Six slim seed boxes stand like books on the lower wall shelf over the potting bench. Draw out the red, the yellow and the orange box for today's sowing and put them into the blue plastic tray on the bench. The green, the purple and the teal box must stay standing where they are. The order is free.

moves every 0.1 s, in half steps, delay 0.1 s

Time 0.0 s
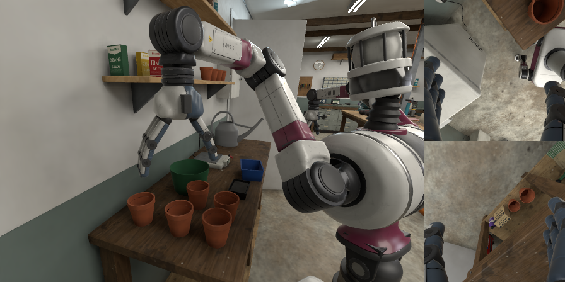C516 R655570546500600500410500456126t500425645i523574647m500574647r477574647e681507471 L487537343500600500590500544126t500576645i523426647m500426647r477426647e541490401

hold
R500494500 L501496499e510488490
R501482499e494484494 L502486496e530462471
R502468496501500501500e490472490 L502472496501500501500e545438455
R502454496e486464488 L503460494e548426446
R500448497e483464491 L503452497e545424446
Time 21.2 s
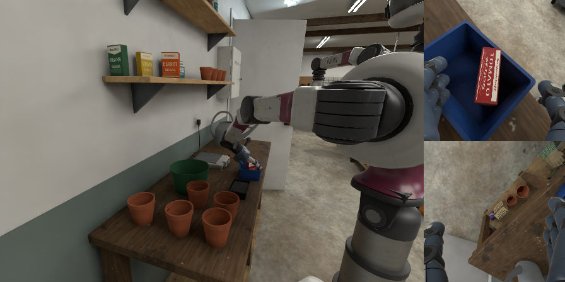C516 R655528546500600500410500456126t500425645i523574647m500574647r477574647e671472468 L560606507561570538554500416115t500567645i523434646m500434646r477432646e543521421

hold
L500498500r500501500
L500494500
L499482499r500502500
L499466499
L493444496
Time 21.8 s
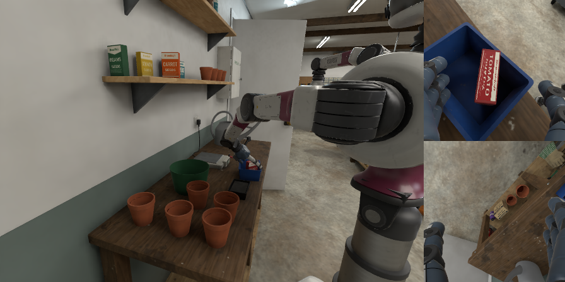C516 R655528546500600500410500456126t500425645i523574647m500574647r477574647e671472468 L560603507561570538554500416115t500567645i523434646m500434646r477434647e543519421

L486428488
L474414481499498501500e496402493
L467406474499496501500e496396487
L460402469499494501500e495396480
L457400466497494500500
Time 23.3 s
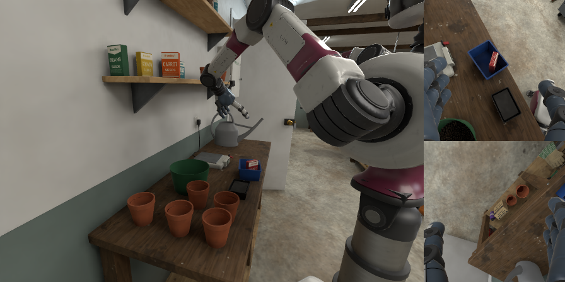C516 R655528546500600500410500456126t500425645i523574647m500574647r477574647e671473468 L530531483551572546567500426115t500567645i523434646m500434646r477434647e541455399

L453402465499492501500
L453402465499492501500
L454400466497494503500e502472465
L453400465497494503500e501476469
L454402463499492501500e498478469
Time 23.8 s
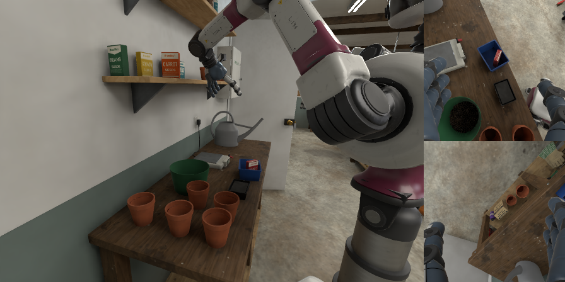C516 R655528546500600500410500456126t500425645i523574647m500574647r477574647e671473468 L518505473546574549573500431115t500567645i523434646m500434646r477434647e541444387

L453404462499490501500
L452408458497486503500
L452412452496482501500
L451416445494476503500
L448422439493472504500
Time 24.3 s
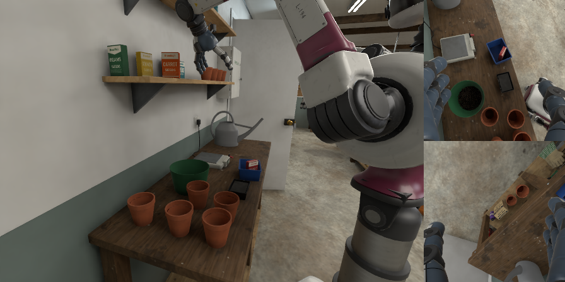C516 R655528546500600500410500456126t500425645i523574647m500574647r477574647e671472468 L505480462538576552581500441115t500567645i523434646m500434646r477434647e541438378

L444428438493468504500
L441436443496466504500e508486473
L432452454501466501500e499492482
L424470472506468500500
L413490489511468497500
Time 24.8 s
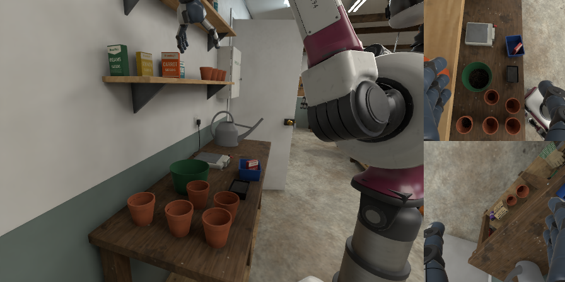C516 R655528546500600500410500456126t500425645i523574647m500574647r477574647e671473468 L489464448520578559595501467115t500567645i523434646m500434646r477434647e542434370

L404508503517468498500
L404516509518468496500
L415518512518472496500
L435514510516478499500
L455510507511484500500
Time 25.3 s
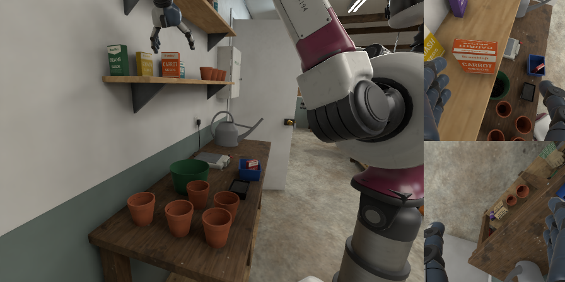C516 R655528546500600500410500456126t500425645i523574647m500574647r477574647e671472468 L465466448505568573600500493115t500567645i523434646m500434646r477434647e532437368

L474506505506490500500
hold
L499500501
hold
hold
L500502506t500492500i500509500m500509500r500508500
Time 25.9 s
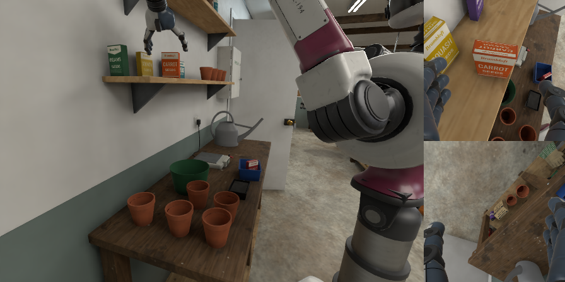C516 R655528546500600500410500456126t500425645i523574647m500574647r477574647e671472468 L461467449500566575600500499115t500567645i523434646m500434646r477434647e530438368

L500504511t500488500i500513500m500512500r500512500
L501508521497500500500i500513500m500512500r500512500
L502512531t500493500i500513500m500512500r500512500
L502516540497500500500t500495500i500513500m500512500r500512500
L500516544497500500500t500495500i500513500m500512500r500512500
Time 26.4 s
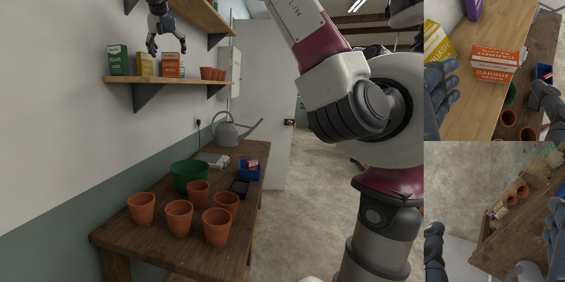C516 R655528546500600500410500456126t500425645i523574647m500574647r477574647e671472468 L461469454500567574600500499089t500556645i523450646m500449646r477449647e529440371

L500516541496500501500t500494499i500512500m500512500r500512500
L500514535496500501500t500492499i500505500m500505500r500510500
L501510527t500490500i500500501m500505500r500505500
L500506517499500499500t500489500i500498500m500504500r500504500
Lt500489500r500502500
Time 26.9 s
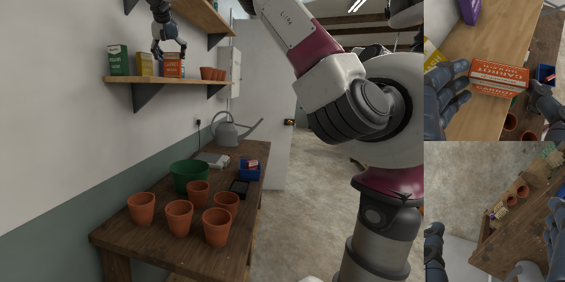C516 R655528546500600500410500456126t500425645i523574647m500574647r477574647e671472468 L461472464500569572600500499068t500546645i523460647m500461647r477463647e526445378

Lt500499500i500502500m500502500
Lt500494499i500506499m500507499r500504499
L501500501t500488499i500510499m500511499r500508499
Lt500485499i500510499m500512499r500508499
Lt500482498i500511499m500515498r500509499
